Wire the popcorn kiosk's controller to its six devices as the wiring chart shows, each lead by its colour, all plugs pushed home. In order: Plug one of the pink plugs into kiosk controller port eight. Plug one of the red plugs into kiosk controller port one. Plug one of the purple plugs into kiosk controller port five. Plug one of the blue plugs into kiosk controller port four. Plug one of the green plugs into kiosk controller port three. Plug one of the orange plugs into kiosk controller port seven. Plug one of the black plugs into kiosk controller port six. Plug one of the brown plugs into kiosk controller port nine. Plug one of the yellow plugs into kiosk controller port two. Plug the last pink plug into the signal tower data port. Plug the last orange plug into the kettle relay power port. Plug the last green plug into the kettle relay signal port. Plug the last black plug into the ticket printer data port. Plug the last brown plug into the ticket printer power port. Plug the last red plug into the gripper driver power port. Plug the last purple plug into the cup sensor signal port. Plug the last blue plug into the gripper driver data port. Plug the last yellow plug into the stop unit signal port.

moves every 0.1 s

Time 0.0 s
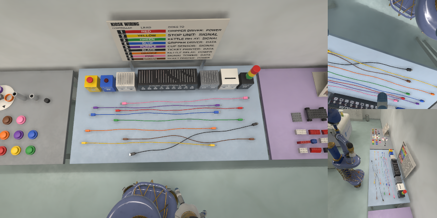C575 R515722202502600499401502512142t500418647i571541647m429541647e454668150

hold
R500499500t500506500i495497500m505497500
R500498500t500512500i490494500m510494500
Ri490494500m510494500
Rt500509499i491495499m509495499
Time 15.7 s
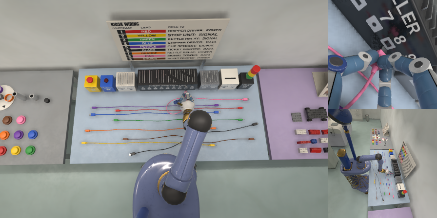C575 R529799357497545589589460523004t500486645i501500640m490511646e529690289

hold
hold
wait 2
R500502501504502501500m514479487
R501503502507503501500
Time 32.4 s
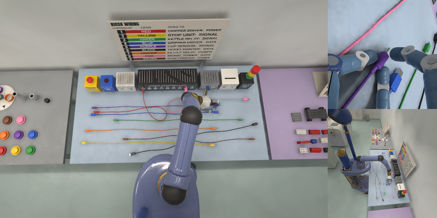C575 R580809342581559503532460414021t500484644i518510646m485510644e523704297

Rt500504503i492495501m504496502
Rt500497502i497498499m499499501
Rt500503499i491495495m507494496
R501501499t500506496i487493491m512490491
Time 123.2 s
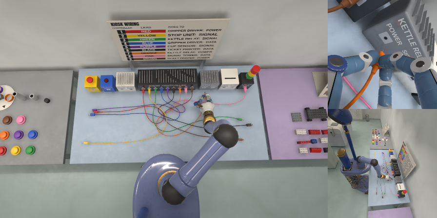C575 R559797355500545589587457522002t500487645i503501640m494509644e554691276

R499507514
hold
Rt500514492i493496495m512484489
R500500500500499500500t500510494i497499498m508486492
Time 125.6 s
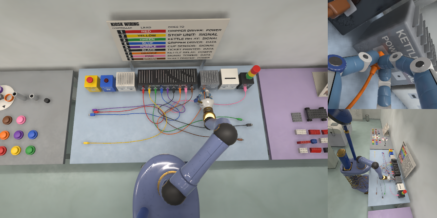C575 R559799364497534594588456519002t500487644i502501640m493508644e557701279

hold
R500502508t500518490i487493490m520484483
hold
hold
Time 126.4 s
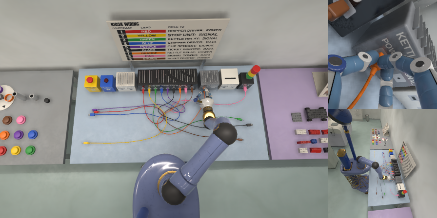C575 R559799365497534594588456519002t500486644i502500639m495511643e557701279

R501501500t500498499i502502500m496499500
R500499498
R500491491
R502483485500501500500t500498500i502502501m497499500
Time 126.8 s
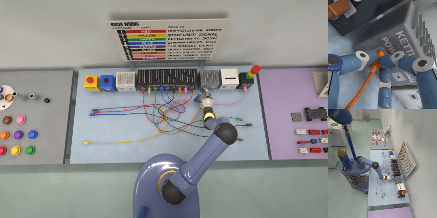C575 R559799364497534594588456519007t500484644i504502639m491511644e557700278

R508482479498508500500t500494501i510506504m492502501
R514485477497516500500t500494502i513508505m491502502
R518490477496521501500t500495502i513507505m492502502
R521494478495524501500i509505504m495501502
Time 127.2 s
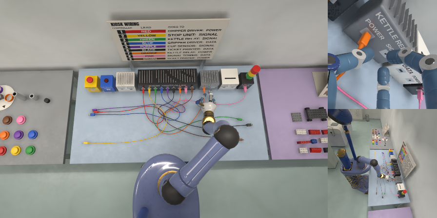C575 R565792354515538591590457503024t500478646i515508644m483511645e554690274

R522497479495526501500
R522497479495526501500t500499501i503502502m498500501
R522498479495526501500
R522500480496527501500
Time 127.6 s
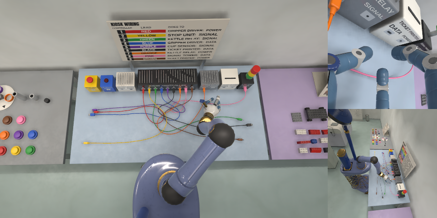C575 R576791344546545577587458473031t500476647i520511647m480512647e548684275

R523501480496527502500
R524502480496526503500
R523504480496526503500
R523505480497527503500
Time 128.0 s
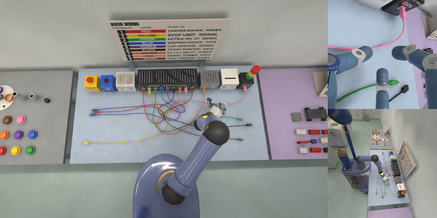C575 R588792334569550553573459445031t500476647i520512647m480512647e543683277

R522507481497527504500
R522508481497526504500
R523509481498526504500e504509506
R523510481498525504500e508513505
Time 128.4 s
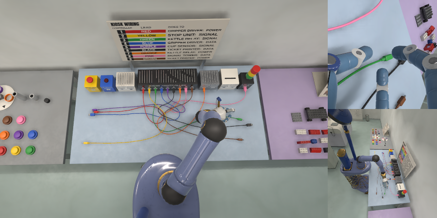C575 R597795326579555526553460425031t500476647i520512647m480512647e542685280

R522518486498520504500
R519524492499513502500
R511517496499506501500
R504506498500502500500
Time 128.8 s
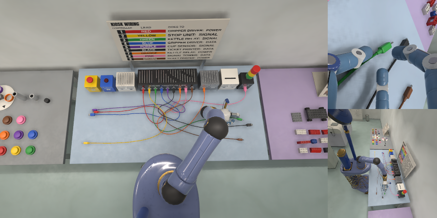C575 R606803320580559504534460415031t500476647i520512647m480512647e546693283

hold
hold
R510502501500509500500t500501500i499500500m501500500
R518504501500518500500t500505498i495497498m505497498
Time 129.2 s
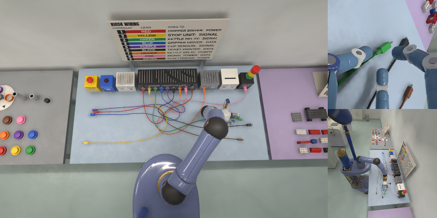C575 R608803319581559500529460413031t500476647i520512647m480512647e547695284

R519509500500518501500t500501500i499499500m501499500
R517511499500513500500
R514512498500507500500t500499501
R510511498t500502500i498499500m502499500
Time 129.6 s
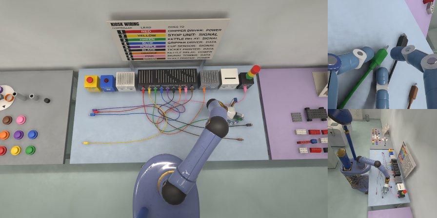C575 R616808318579559483511460409027t500479646i519510647m481511646e550705286

R506507498t500507500i493496500m507496500
Rt500501500i497499499m501498499
Rt500504498i490495495m507494496
Rt500508496i485492491m512490492
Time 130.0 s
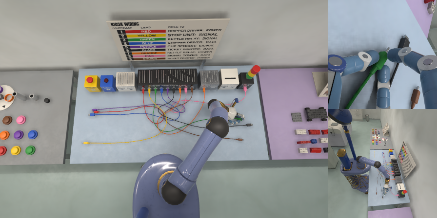C575 R617809318579559483510460409014t500486644i513508645m487510645e551706286

R500499500t500510496i485491491m514490492
R500495500t500508497
R500488499t500506498i497498499m509491495
R500485499t500505498i501501501m506493496
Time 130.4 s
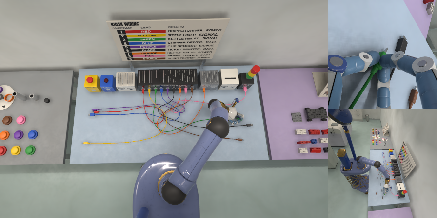C575 R617808318579559483511460409005t500487644i504502640m489509644e551704285

R500490500
Rm506492495
R500499500
hold
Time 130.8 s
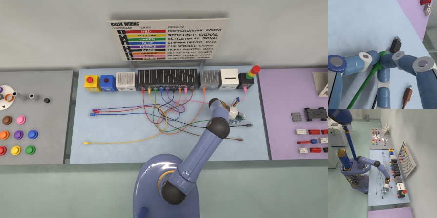C575 R617804318579559483511460409006t500487645i505503641m489509645e550702284

R500497500500499499500t500507496i498498499m508491495
R498485501500495499500t500509495i495497497m510489493
R494472502501489499500t500510495i495496497
R488471506501482498500t500511495i494496497m512488492
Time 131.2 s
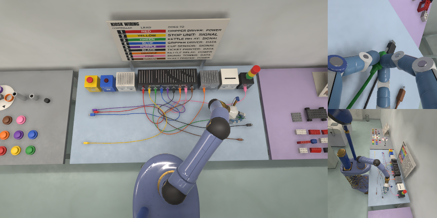C575 R616798319581559490518461410005t500487644i504503641m489508645e548695282

R483479511500477498500e490470488
R481486513500475498500e493477489
R480490514500475498500t500512494i494496496m513487491e495481489
R480492514501475498500t500514492i492495494m515485489
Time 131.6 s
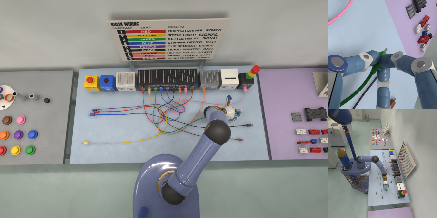C575 R608791325581556520547460422004t500487645i504502641m489508645e545684277

R480493514501474498500t500516491i490494493m517484487
R480494513501474498500t500517490i489493492m518483486
R480496514501474498500i490494492
R481499515502474498500
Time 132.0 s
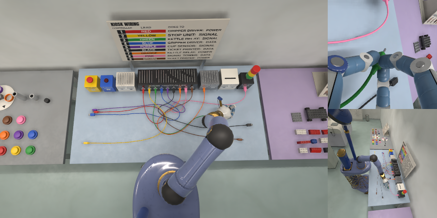C575 R598788333569553549572458444003t500488645i503501641m489508645e546680273

R481501516502474499500
R481503516502474499500
R482504515503474499500
R482506515503473499500
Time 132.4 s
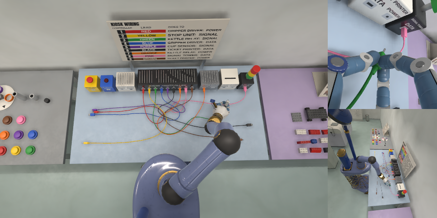C575 R589789340547550573587458474003t500488645i502501640m489508645e553681268

R482508516503473500500t499517490i491495494m518482486
R482509516503474500500
R482510517503474500500
R484513519503475500500
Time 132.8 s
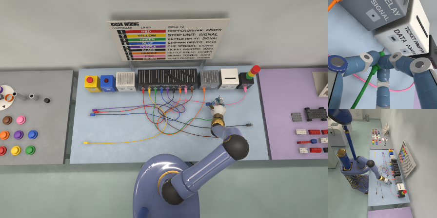C575 R580792347520548586591458502003t500488645i502501640m489508645e563688264

R486516522503479500500t499517490i492495494m517481485
R492515523502488500500
R497511522501495500500t499517490i493496495
R500505514
